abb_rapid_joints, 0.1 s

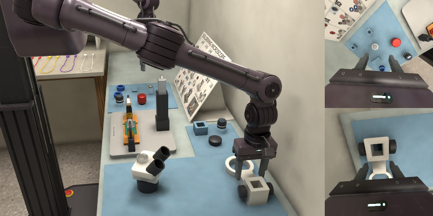R joints 72 23 -105 28 -64 11 10, 605 -333 49, 0 0 -100, -100 -1 0, 62. L joints 91 74 -114 120 -70 -11 -90, 359 316 154, 0 1 -100, -70 -72 0, 60. Torso joints 767. Base. Camera 269 -968 655, 10 86 -49, 99 -12 -1
T_ROB_R: MoveAbsJ [72.0,22.8,-105.2,28.5,-64.4,10.7,9.8], vmax, fine, tool0;
T_ROB_R: g_MoveTo 62.5;
T_ROB_L: MoveAbsJ [91.3,73.9,-113.9,119.7,-70.1,-11.0,-90.5], vmax, fine, tool0;
T_ROB_L: g_MoveTo 59.8;
Set_torso [767.1];
Set_base [0.0,0.0,0.0];

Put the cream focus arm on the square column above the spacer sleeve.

T_ROB_R: MoveAbsJ [69.1,16.8,-109.7,17.9,-61.7,16.6,8.3], vmax, fine, tool0;
Set_base [-0.1,0.1,0.0];
